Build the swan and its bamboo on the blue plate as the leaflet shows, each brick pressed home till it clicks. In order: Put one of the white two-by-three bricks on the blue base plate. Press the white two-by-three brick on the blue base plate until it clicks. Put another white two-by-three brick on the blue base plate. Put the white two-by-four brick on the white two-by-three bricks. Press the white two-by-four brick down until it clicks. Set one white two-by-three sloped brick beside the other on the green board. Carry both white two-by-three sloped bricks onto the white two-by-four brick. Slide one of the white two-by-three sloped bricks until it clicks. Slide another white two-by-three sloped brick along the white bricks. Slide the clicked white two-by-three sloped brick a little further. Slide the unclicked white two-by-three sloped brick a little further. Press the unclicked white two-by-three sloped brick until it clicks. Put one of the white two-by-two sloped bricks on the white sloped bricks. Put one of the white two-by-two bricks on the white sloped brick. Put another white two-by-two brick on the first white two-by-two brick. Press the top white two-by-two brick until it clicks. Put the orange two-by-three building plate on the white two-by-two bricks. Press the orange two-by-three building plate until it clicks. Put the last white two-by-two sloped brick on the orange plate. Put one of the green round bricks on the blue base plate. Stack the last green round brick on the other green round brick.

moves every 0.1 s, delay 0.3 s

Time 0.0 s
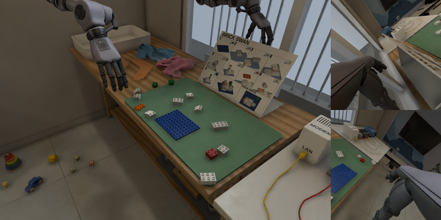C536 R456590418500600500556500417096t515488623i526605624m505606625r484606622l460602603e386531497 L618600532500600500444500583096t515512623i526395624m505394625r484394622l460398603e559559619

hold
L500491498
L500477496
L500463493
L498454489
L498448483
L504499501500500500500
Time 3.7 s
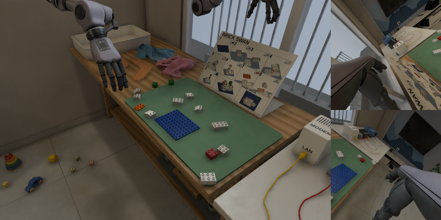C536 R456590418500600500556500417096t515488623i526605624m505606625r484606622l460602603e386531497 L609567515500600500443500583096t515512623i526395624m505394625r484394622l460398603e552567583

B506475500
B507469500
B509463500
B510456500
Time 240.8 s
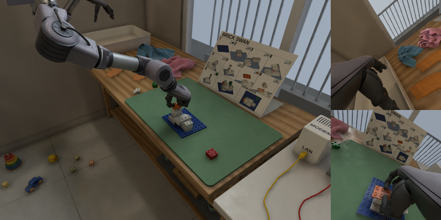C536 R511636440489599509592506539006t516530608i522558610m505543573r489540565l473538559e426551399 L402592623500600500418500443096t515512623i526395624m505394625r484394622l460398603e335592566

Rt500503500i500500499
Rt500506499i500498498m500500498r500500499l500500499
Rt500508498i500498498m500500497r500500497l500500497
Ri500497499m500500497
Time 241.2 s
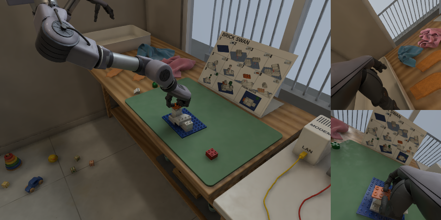C536 R511636440489599509592506539004t516528608i521552610m505543574r489540566l473538560e426551399 L402592623500600500418500443096t515512623i526395624m505394625r484394622l460398603e335592566

Rt500504499i500497500m500500497r500500497
Rt500502500i500498500m500500497r500500497l500500498
R500497500t500502500i500498500m500500497r500500497l500500498
R500494500t500503500i500498499m500500497r500500497l500500498
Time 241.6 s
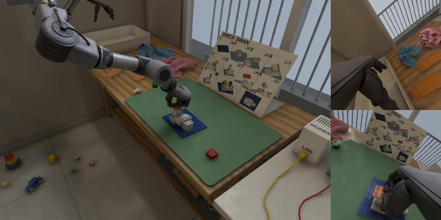C536 R511636440489599509592506539000t516536607i521550608m505543572r489540563l473538557e426551399 L402592623500600500418500443096t515512623i526395624m505394625r484394622l460398603e335592566

R501491500499501499500i500497499m500500497r500501498l500500498
R502489500498502498500t500503499m500500497r500501498l500501498
R504488502496504496500t500503499l500501498
R507487503495506494500t500504499m500501498r500501499
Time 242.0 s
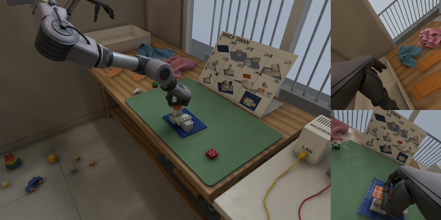C536 R511635440489599509592506539000t516537607i521548608m505543568r489540560l473538555e427548398 L402592623500600500418500443096t515512623i526395624m505394625r484394622l460398603e335592566

R510490504495507494500r500501499l500501499
R512494504495506495500r500501499
R513497504497503497500
R512499503
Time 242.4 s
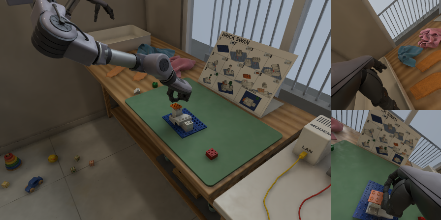C536 R514629440496600503595502532000t515538607i521548608m505544565r488541558l473539553e426548397 L402592623500600500418500443096t515512623i526395624m505394625r484394622l460398603e335592566

R510500502
R508500502
hold
hold
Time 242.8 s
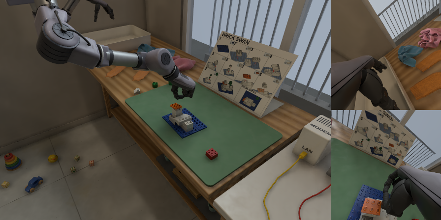C536 R519628442500600500596500528000t515538608i521548608m505544564r488542557l472539552e426554401 L402592623500600500418500443096t515512623i526395624m505394625r484394622l460398603e335592566

R500500500
hold
Ri500498499
Rt500499504i500504506m500499504
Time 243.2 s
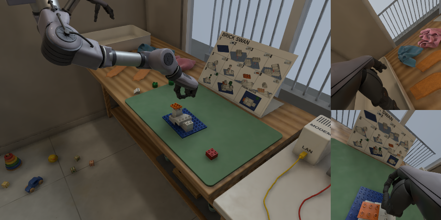C536 R521628442500600500596500528000t515538608i521548608m505544564r488542557l472539552e427555402 L402592623500600500418500443096t515512623i526395624m505394625r484394622l460398603e335592566

Rt500488513i502522517m500499523r500500501
Rt499467517i503539518m500522551r500499504l500499502
Rt500454511i505551508m500548555r500498507l500499504
Rt501465504m500555537r500498507l500499505
Rt501479498m500538512r500499505l500499505
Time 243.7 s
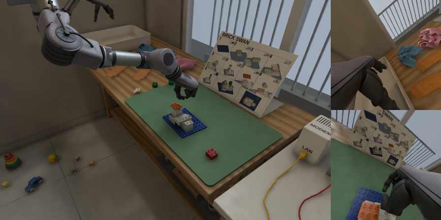C536 R521628442500600500596500528015t515526620i522569625m505543589r488542558l472539553e427555402 L402592623500600500418500443096t515512623i526395624m505394625r484394622l460398603e335592566

Rt500492498m500520500
Ri500502500m500512499
Rl500500501
Rt500499500
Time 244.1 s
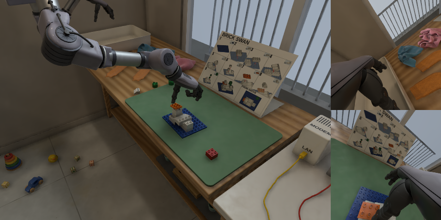C536 R521628442500600500596500528096t515490623i526605624m505598626r489540566l473538559e426555402 L402592623500600500418500443096t515512623i526395624m505394625r484394622l460398603e335592566

hold
Rt500507501i500498500m500498500
R500501500t500511501i500495500m500495500
Rt500511501i499493500m500491500
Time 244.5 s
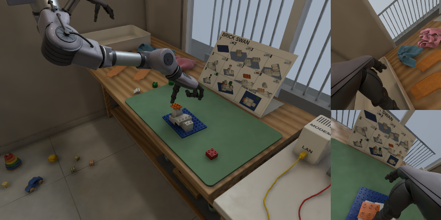C536 R521628442500600500596500528096t515488623i526604625m505606625r489540566l473538560e427555402 L402592623500600500418500443096t515512623i526395624m505394625r484394622l460398603e335592566

R500502500t500510500i499491499m500490500
Rt500510500i499491499m500489500
Rt500511500i499490500m500489500
Rt500506500m500489500
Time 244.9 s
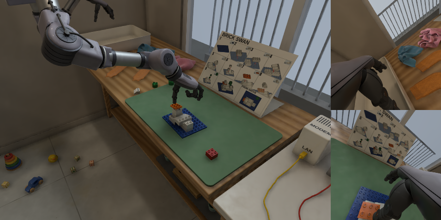C536 R521629442500600500596500528082t515500624i525595625m505598625r489540566l473538560e426555403 L402592623500600500418500443096t515512623i526395624m505394625r484394622l460398603e335592566

Rt500505500i499494500m500495500
Ri500495500m500495500
Rt500504500i500498500m500499500
Rt500512499i500495500m500494499r500501498l500500498
